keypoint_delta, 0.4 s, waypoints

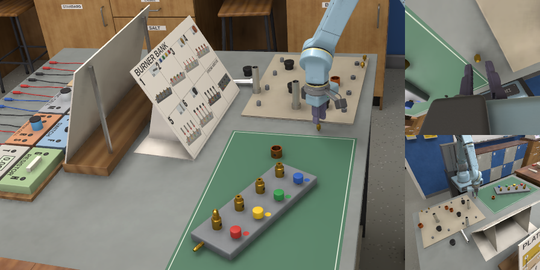R 236 814 1371, -1 100 0, 70 0 71, 22. Base. Camera 860, -6 52 85, 99 11 0

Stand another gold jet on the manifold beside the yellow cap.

R500509504506500494498500501
